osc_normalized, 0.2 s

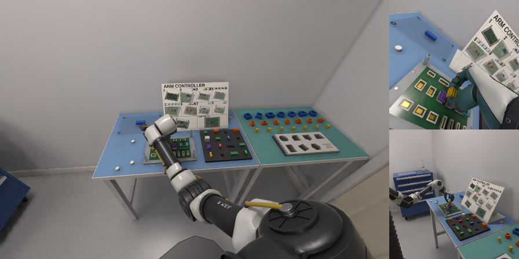R 634 -289 79, 1 -1 -100, 87 -50 1, 21, tips 14 28 124, 23 64 125, 6 64 125, -10 43 56, -22 42 51. Base. Head -36 40. Camera 88 -53 687, 58 -45 -68, -59 -81 3

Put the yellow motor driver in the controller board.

[0.063, 0.132, -0.014, 0.004, -0.014, 0.013, 0.87, 0.000, 0.000, 0.000, 0.000, 0.000, 0.000, 0.000, 0.000, 0.000, 0.000, 0.000, 0.000, 0.000, 0.000, 0.000, 0.000, 0.000, 0.000, 0.000, 0.000]
